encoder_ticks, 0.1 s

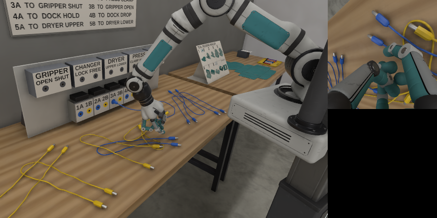R joints -41 56 90 -14 62 21, 440 262 59, -21 -46 -86, 83 39 -41, 32, tips 0 29 99, 16 -5 147, 16 22 108, -9 13 147, 14 5 119. Torso joints 784. Base. Camera -252 791 593, 71 -54 -45, -57 -82 9
1582,2689,3074,1893,2753,2290,32,0,29,99,16,-5,147,16,22,108,-9,13,147,14,5,119,784,0,0,2048

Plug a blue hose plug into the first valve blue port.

1583,2687,3087,1891,2741,2291,31,0,28,100,16,-5,147,16,22,108,-9,13,147,16,5,116,784,0,0,2048
